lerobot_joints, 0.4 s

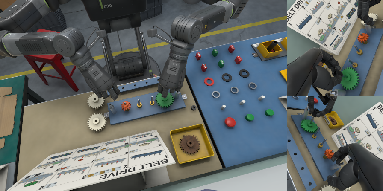R joints 98 47 -82 118 -112 68 -137, 499 -105 107, 0 0 -100, 85 52 0, 39, tips 15 19 124, 24 74 125, 6 74 125, -10 41 66, -21 39 60. L joints 93 41 -74 105 71 -70 28, 549 101 114, 0 0 -100, -82 58 0, 11, tips 15 -33 124, 24 -58 125, 7 -60 126, -10 -43 56, -22 -42 50. Torso joints 180. Base. Camera 838 -24 673, -45 6 -89, 23 97 -5
{"right_j1.pos": 97.9, "right_j2.pos": 46.9, "right_j3.pos": -81.7, "right_j4.pos": 117.6, "right_j5.pos": -112.2, "right_j6.pos": 68.1, "right_j7.pos": -137.5, "right_grip.pos": 41, "right_thumb_x.pos": 14.7, "right_thumb_y.pos": 19.5, "right_thumb_z.pos": 124.1, "right_index_x.pos": 23.6, "right_index_y.pos": 73.7, "right_index_z.pos": 125.2, "right_middle_x.pos": 6.4, "right_middle_y.pos": 73.6, "right_middle_z.pos": 124.9, "right_ring_x.pos": -10.0, "right_ring_y.pos": 40.7, "right_ring_z.pos": 66.3, "right_little_x.pos": -21.3, "right_little_y.pos": 38.8, "right_little_z.pos": 59.7, "left_j1.pos": 92.7, "left_j2.pos": 41.5, "left_j3.pos": -73.6, "left_j4.pos": 104.6, "left_j5.pos": 71.2, "left_j6.pos": -69.6, "left_j7.pos": 27.9, "left_grip.pos": 12, "left_thumb_x.pos": 15.1, "left_thumb_y.pos": -32.6, "left_thumb_z.pos": 124.1, "left_index_x.pos": 23.7, "left_index_y.pos": -57.8, "left_index_z.pos": 124.9, "left_middle_x.pos": 6.8, "left_middle_y.pos": -59.9, "left_middle_z.pos": 125.7, "left_ring_x.pos": -9.8, "left_ring_y.pos": -42.9, "left_ring_z.pos": 56.1, "left_little_x.pos": -21.8, "left_little_y.pos": -41.9, "left_little_z.pos": 50.5, "t1.pos": 180.0, "forward.pos": 0.0, "left.pos": 0.0, "turn_left.pos": 0.0}

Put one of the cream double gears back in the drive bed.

{"right_j1.pos": 94.7, "right_j2.pos": 61.3, "right_j3.pos": -83.5, "right_j4.pos": 122.6, "right_j5.pos": -111.4, "right_j6.pos": 62.0, "right_j7.pos": -144.2, "right_grip.pos": 41, "right_thumb_x.pos": 14.6, "right_thumb_y.pos": 19.2, "right_thumb_z.pos": 124.3, "right_index_x.pos": 23.5, "right_index_y.pos": 73.9, "right_index_z.pos": 125.2, "right_middle_x.pos": 6.4, "right_middle_y.pos": 73.6, "right_middle_z.pos": 124.8, "right_ring_x.pos": -10.0, "right_ring_y.pos": 40.7, "right_ring_z.pos": 66.3, "right_little_x.pos": -21.3, "right_little_y.pos": 39.2, "right_little_z.pos": 59.3, "left_j1.pos": 92.0, "left_j2.pos": 41.6, "left_j3.pos": -73.8, "left_j4.pos": 104.7, "left_j5.pos": 70.3, "left_j6.pos": -69.0, "left_j7.pos": 28.2, "left_grip.pos": 0, "left_thumb_x.pos": 14.9, "left_thumb_y.pos": -45.7, "left_thumb_z.pos": 120.1, "left_index_x.pos": 22.8, "left_index_y.pos": -53.6, "left_index_z.pos": 123.6, "left_middle_x.pos": 5.7, "left_middle_y.pos": -50.7, "left_middle_z.pos": 121.5, "left_ring_x.pos": -10.0, "left_ring_y.pos": -42.3, "left_ring_z.pos": 56.0, "left_little_x.pos": -21.5, "left_little_y.pos": -41.9, "left_little_z.pos": 50.3, "t1.pos": 180.5, "forward.pos": 0.1, "left.pos": 0.0, "turn_left.pos": 0.0}
